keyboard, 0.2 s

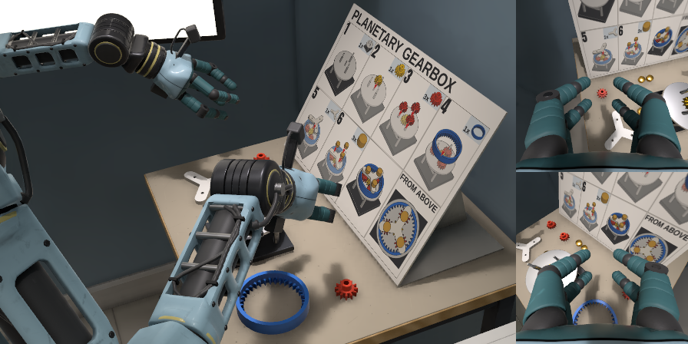R 32 619 773, 35 63 70, 89 0 -45, 30, tips 19 -23 131, 19 23 131, -19 23 131, -19 -23 131. L -100 613 1050, 79 61 9, 11 0 -99, 30, tips 19 23 131, 19 -23 131, -19 -23 131, -19 23 131. Base. Camera 763, -4 59 80, 100 7 0

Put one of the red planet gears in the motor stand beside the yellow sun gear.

R> d22 f32 s22 e4 L> x1
